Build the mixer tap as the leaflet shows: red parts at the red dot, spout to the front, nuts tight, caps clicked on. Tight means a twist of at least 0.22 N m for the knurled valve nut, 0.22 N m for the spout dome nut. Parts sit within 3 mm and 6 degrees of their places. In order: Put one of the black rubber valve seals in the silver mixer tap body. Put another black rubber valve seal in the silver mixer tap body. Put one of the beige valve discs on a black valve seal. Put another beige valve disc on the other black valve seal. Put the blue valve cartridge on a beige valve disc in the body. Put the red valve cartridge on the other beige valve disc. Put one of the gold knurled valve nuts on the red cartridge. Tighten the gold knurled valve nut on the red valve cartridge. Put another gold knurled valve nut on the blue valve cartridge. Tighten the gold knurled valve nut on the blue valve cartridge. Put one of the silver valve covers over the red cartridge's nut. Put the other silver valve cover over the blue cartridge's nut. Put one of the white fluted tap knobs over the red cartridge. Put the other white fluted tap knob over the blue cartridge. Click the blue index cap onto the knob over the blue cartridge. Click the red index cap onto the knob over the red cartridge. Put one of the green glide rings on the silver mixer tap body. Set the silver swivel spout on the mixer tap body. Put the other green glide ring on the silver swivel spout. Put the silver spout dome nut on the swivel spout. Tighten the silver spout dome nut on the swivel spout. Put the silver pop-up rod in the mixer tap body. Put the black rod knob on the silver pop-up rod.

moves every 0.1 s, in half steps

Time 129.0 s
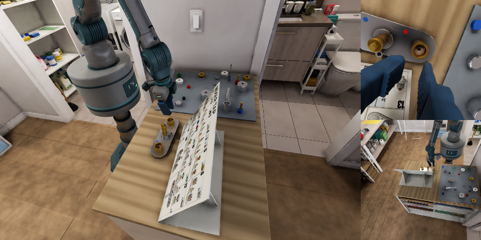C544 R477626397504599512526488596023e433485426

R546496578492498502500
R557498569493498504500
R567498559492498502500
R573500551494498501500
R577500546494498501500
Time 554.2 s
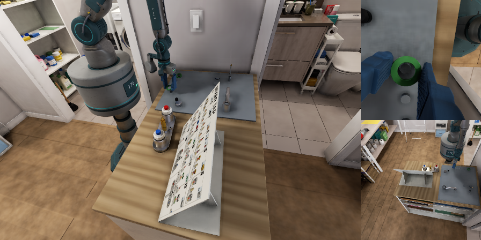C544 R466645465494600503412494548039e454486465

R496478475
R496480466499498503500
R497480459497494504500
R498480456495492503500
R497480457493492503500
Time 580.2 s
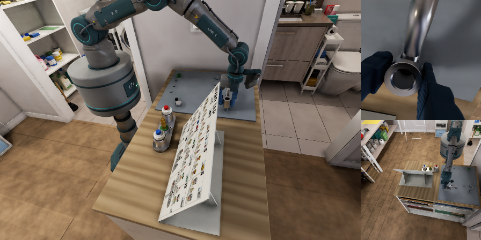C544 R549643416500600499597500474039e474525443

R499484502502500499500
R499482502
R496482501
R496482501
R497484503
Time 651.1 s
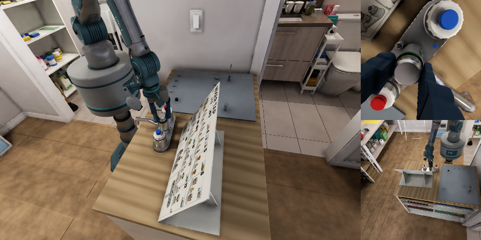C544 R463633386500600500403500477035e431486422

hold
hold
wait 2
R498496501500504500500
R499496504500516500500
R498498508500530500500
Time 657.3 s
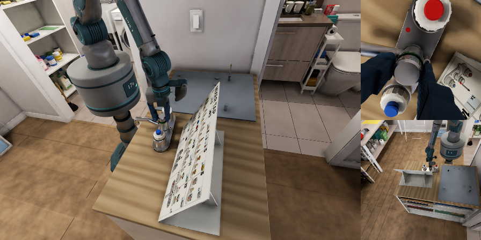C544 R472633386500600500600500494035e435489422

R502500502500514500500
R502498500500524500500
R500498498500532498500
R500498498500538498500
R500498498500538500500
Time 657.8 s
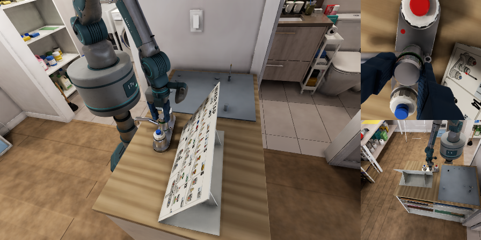C544 R471633385500600501596500471035e435489422

R499498498500538500500
R499498498498536501500
R499498498498528501500
R500498500499520498500
R500498500499514498500
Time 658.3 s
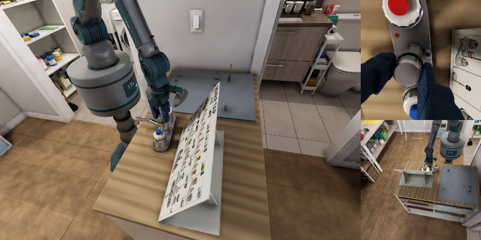C544 R471633384499600500585501447035e434489421

R500498500500512500500
R500498500500512500500
R500498500500514500500
R499498498500524500500
R498498497499532498500
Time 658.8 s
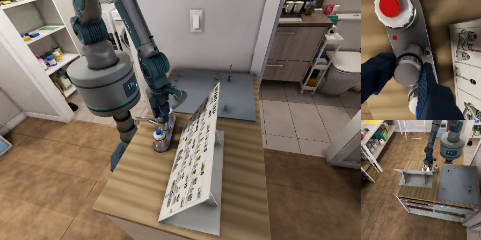C544 R470633383500600501575501434035e434489421

R497498497499538498500
R496498499500538500500
R494498498500538500500
R494498498500538500500
R494498498500538500500
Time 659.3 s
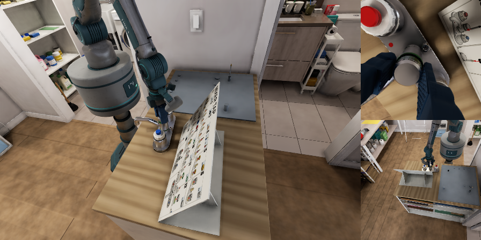C544 R469633382500600501549501413035e433489420

R494498499500538500500
R494498499500538500500
R494498500498538499500
R494498500498538499500
R494498501500536500500
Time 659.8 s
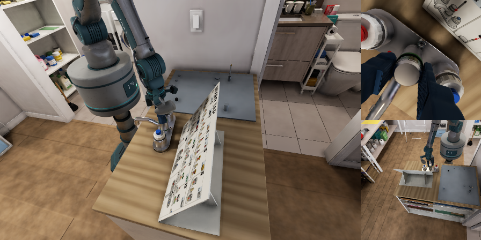C544 R468633382500600500516500401035e433488420

R494498501500538500500
R492498501500538500500
R492498502500538502500
R492498502500538502500
R492498503500538500500
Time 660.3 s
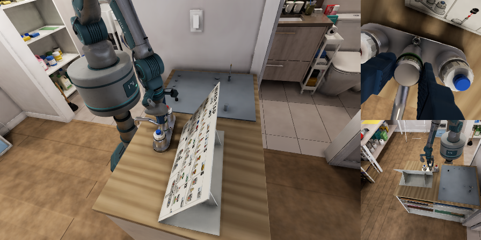C544 R466633382500600500481500402035e432488420

R493498503500538500500
R493498504500538500500
R493498505500534500500
R495498504500522500500
hold
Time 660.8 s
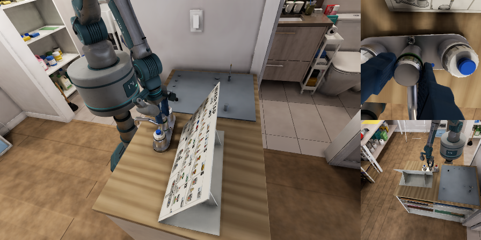C544 R465633382500600500452500412035e431488420

hold
R495498498500500500515
R494498494500496500513
R495498491498484501500
R499498489498470501500
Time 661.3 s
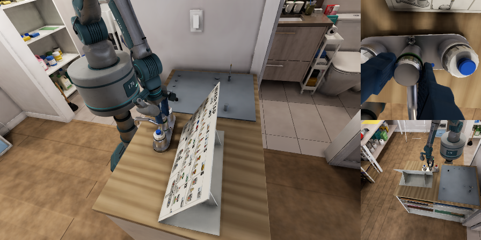C544 R465633382500600500456500410035e431488420

R502498490498462501500
R502498490500460500500
R503498497500462500500
R506498500500462500500
R507496505498462500500
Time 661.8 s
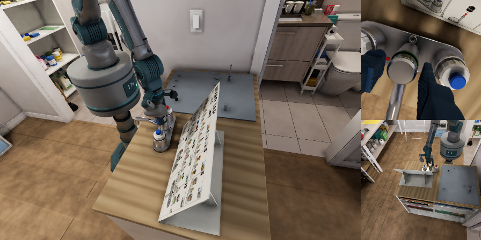C544 R466633380500600500485500401048e432489419

R506496503498462500500
R506496504500462498500
R506498502500462498500
R506498503500462500500
R507498505500462500500
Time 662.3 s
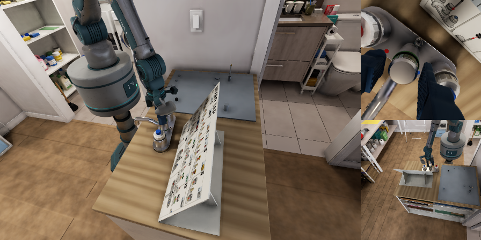C544 R468633380500600500520500402048e433489420

R507498506500462500500
R504496506500462500500
R504496506500462500500
R506496505500464500500
R506498506500464500500
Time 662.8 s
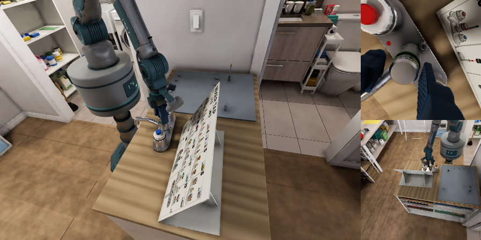C544 R470633381500600500553500415048e434489420

R504498508500462500500
R504498508498462499500
R505496507499462499500
R504496507500462500500
R502496509502462499500
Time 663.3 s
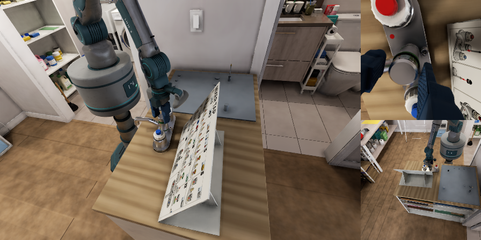C544 R472633383500600499579500438048e435489421

R503498510502462499500
R501498509500464500500
R503498510500464500500
R502498510500462500500
R502498510500462500500
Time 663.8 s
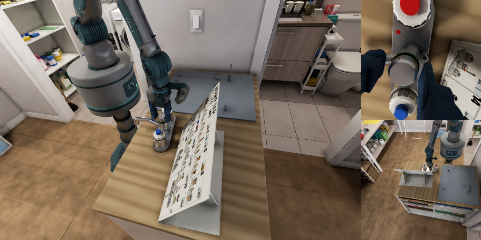C544 R473633385500600500596500472048e435489422

R499498511500462500500
R500496510500462500500
R499496510500462500500
R499498510500464500500
R496498510500464500500
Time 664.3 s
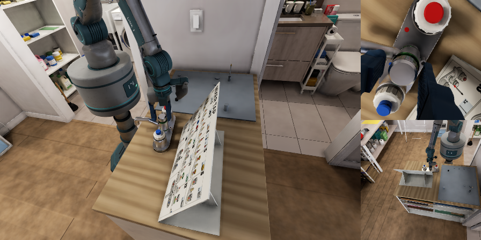C544 R473633387500600500600500504048e436489423

R497496510500462500500
R497496510500462500500
R496498509500462500500
R495498509500462500500
R495498509500462500500
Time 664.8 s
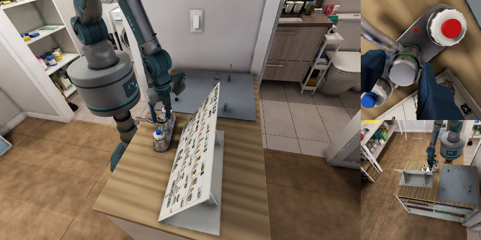C544 R472633389500600500593500538048e436488424

R496496509500464500500
R495496509500464500500
R495496508500462500500
R494498508500462500500
R494498508500462500500
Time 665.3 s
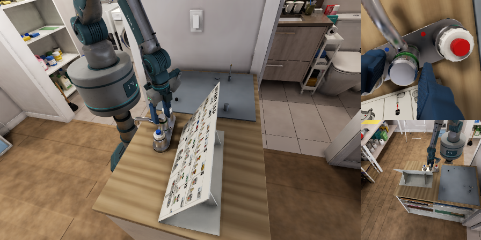C544 R471633390500600500574500567048e435487425

R493498507500462500500
R491498508500462500500
R491498507500464500500
R492496506500464500500
R491496505500462500500
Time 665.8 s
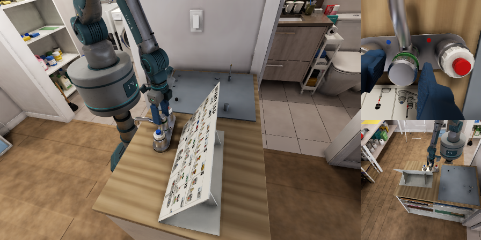C544 R470633392500600500544500590048e435486425

R491498504500462500500
R491498504500462500500
R491498505500462500500
R491498504500464500500
R492498503500464500500
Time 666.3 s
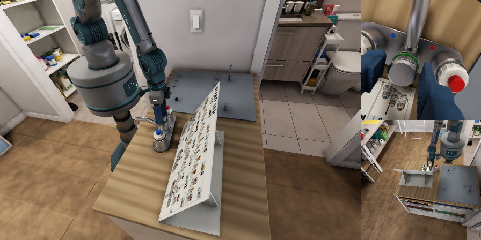C544 R468633392500600501511499599048e434486425

R492496501500462500500
R492496500500462500500
R490496502500462500500
R492498501500462500500
R492498501498462500500
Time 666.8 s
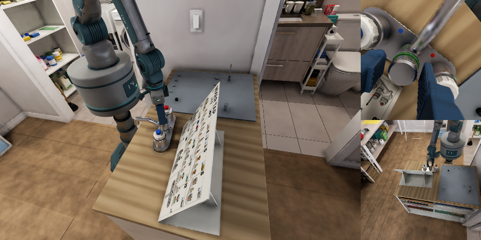C544 R466633392500600501479499598048e433485425

R492498500498462500500
R489496501500464500500
R490496498500464500500
R492498498500462500500
R492498498500462500500
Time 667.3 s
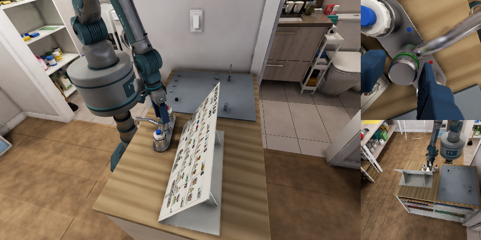C544 R464633391500600500444500583048e432485424

R492498497500462500500
R492496497500462500500
R494498497500464500500
R494498497500464500500
R495498497500462500500
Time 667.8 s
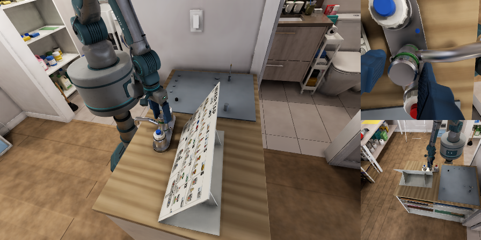C544 R463633390500600501421499562048e431485423

R494496495500462500500
R493498497500462500500
R494498497499462498500
R496498495499462498500
R495496493498464501500
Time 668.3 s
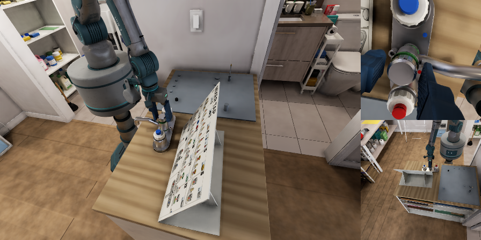C544 R461633388500600501404500527048e430485422

R498496494498464501500
R499498496500462500500
R499498496500462500500
R502498494500466500500
R502496496500478500500
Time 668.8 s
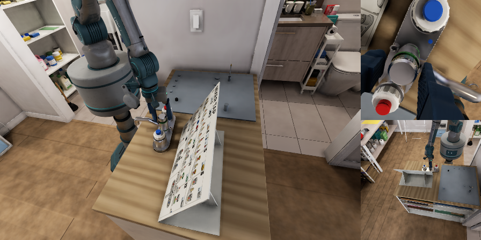C544 R461633386500600500400500494048e430486422

R502496500
hold
R500498504
hold
hold
R502498502500500500481
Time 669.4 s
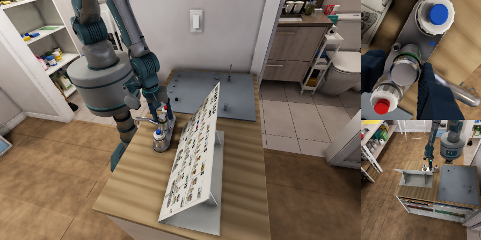C544 R462633386499600500400499490048e430486421

hold
R502496504
R500496504
hold
hold
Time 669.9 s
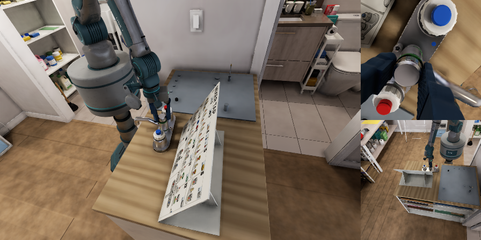C544 R463633386499600500400499490034e431486422

R496496502500500500493
hold
hold
R495496506498516500500
R497496508498530500500
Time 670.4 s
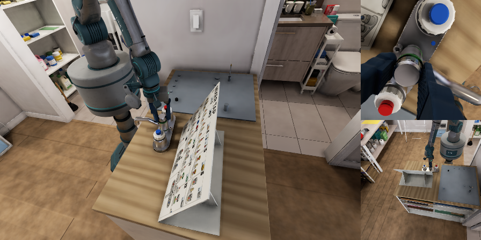C544 R463633386499600500400499494034e431486422

R498496508500538500500
R496498508502538500500
R497498510500540500500
R497498508500540500500
R498498509500538500500
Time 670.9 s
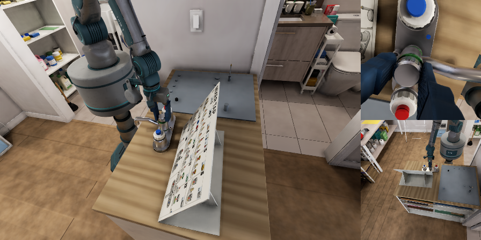C544 R463633387500600500404500528034e431486423

R498498509500538500500
R499498509500540500500
R500498509502540499500
R499498510502538499500
R499498510500538500500
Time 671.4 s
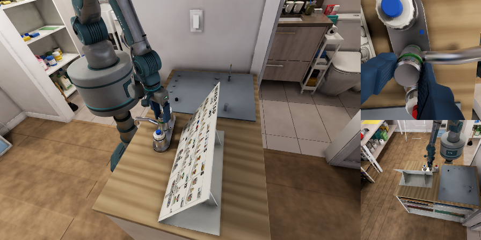C544 R464633389500600500421500562034e431485423

R500498510500538500500
R501498510500540500500
R500498508500540500500
R501498508501538501500
R501498508502538501500
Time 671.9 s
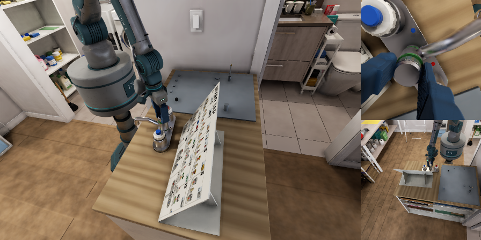C544 R465633390500600500447500585034e432485424

R502498508500540500500
R502498508500540500500
R501496507503538499500
R502496507503538499500
R502498507500540500500
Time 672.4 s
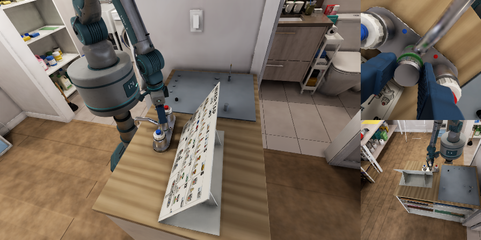C544 R466633391500600500480500598034e433486424

R502498507500540500500
R503498507502538500500
R503498508502538500500
R504498506500540500500
R502498506502540500500
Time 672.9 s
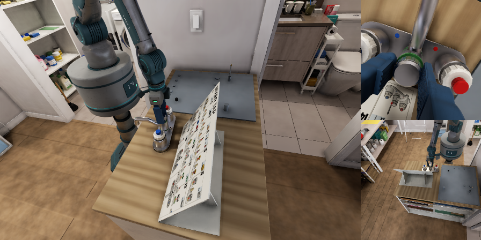C544 R468633391500600500515500599034e434486425

R503498506502538500500
R503498506500538500500
R503498505502540500500
R504498505502540499500
R504498505500540500500
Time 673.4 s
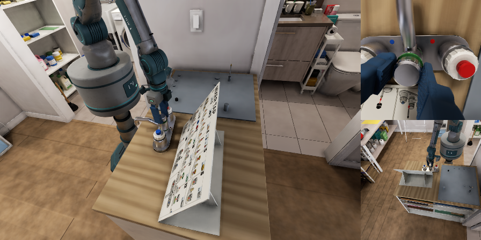C544 R469633390500600500547500588034e434486425

R504498504500540500500
R503498505502538499500
R502498503502538499500
R502498503500540500500
R503498503501540499500
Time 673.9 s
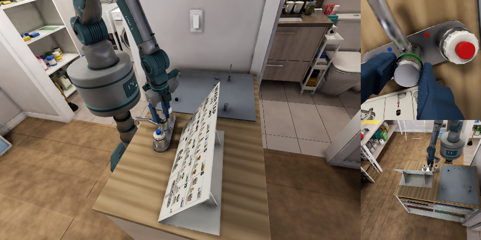C544 R470633389500600500575500567034e435487424

R503498503501538499500
R502498504500530500500
R501498506500520500500
R501498506501514498500
R501498506501514498500
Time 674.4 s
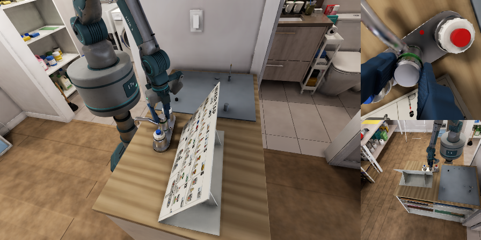C544 R471633389500600500587500550034e435487424

R501498505500514500500
R501498507500514500500
R501498507501514498500
R502498505501514498500
R502498505501514498500
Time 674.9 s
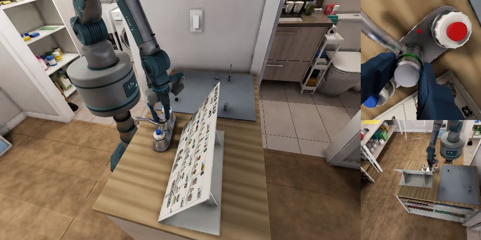C544 R471633388500600500592500540034e435488424

R502498505500514500500
R500498504500514500500
R500498504501514498500
R501498504501514498500
R501498504501514498500
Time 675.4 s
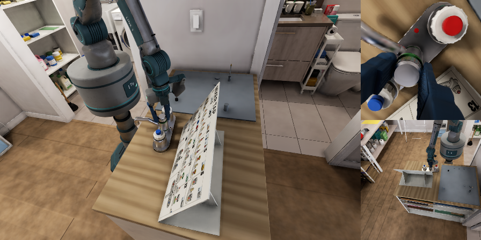C544 R471633388500600500595500530034e435488424

R501498504501514498500
R501498504501514498500
R501498504501514498500
R501498504500516500500
R502498502500526500500
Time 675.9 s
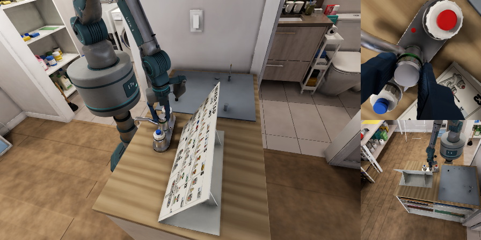C544 R471633387500600500599500516034e435488423

R502498502500534498500
R502498500500538498500
R502498500500540498500
R502498500500540498500
R500498500500540500500
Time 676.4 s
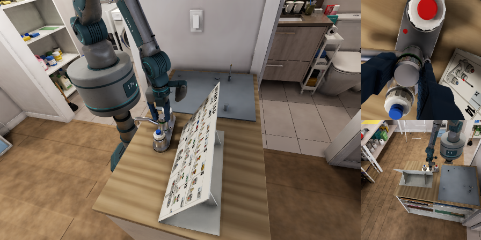C544 R472633386500600500599500486034e435488423

R500498500500540500500
R500498500500538498500
R501498502499528498500
R501498502500520500500
R502498504500516500500
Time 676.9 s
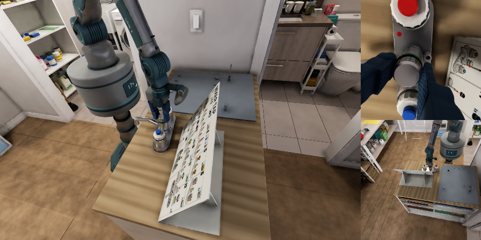C544 R471633385500600500591500458034e435489422

R500498504499514498500
R500498504499514498500
R500498504500514500500
R500498504500514500500
R500498504500514500500
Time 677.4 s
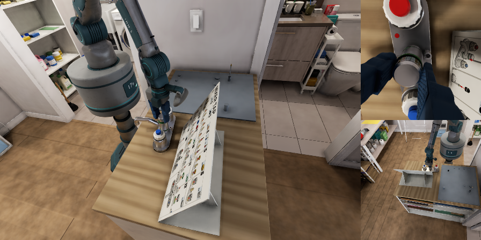C544 R471633384500600500585500448034e435489422

R500498504500514500500
R500498504500514500500
R501498504500514500500
R499498503500516500500
R500498503500516500500
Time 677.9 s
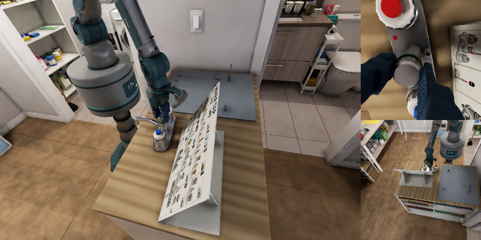C544 R471633384500600500579500438034e435489422

R500498503499514498500
R500498503499514498500
R500498503500514500500
R500498503502514499500
R500498503501516499500
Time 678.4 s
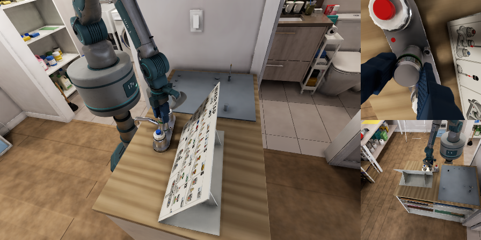C544 R470633383500600500572500431034e434489421

R499498501500524500500
R497498500500534500500
R497498500500540500500
R497498500498540499500
R497498501498538499500
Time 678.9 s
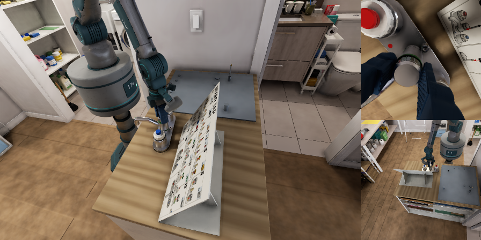C544 R470633383500600500550500413034e434489421

R496498500500540500500
R496498500500540500500
R496498500498540499500
R496498501498540499500
R496498501500540500500
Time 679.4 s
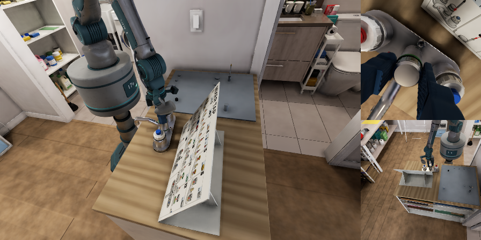C544 R468633382500600500517500401034e433489420

R493498503500540500500
R494498503498540500500
R494498502500538500500
R494498502500538500500
R494498503498540500500
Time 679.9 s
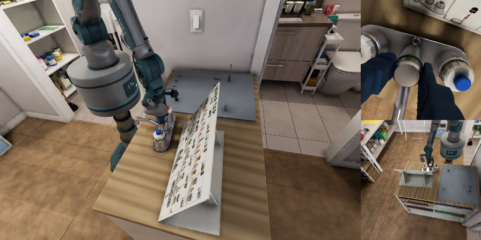C544 R466633382500600500479500402034e432488420

R492498503500540500500
R493498504500540500500
R493498504498536501500
R495498504500522500500
hold
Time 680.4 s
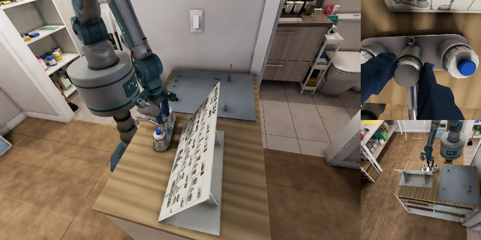C544 R465633382500600500453500412034e432488420

hold
R497498499500500500515
R498498496498498501513
R499498494498484501500
R502496495500470500500
R504494498500464500500
